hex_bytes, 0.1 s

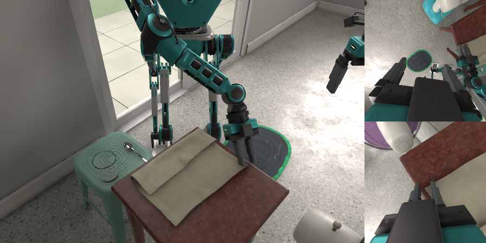R 203 626 502, 21 74 -64, -95 0 -32, 27. L 432 371 535, 0 100 0, -100 0 -5, 94. Camera 1146, 0 68 73, 100 0 0

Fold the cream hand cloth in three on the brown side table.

8008008008077F77FCFAE800800800800800800000
